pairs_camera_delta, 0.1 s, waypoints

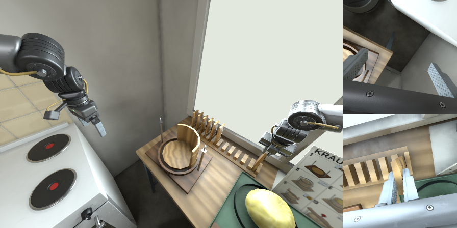R 486 196 581, 19 65 74, 68 45 -57, 12. L -325 59 477, 0 79 62, -87 -31 39, 110. Base. Camera 683, 0 -79 -62

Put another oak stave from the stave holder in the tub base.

R: position x=-1 y=-16 z=-13 rotation rx=-0.2 ry=-0.2 rz=+0.1 grip=-12 | L: position x=+0 y=+0 z=+0 rotation rx=-0.2 ry=+0.5 rz=+0.1 | base forward=+0 left=+0 turn_left=+0.0
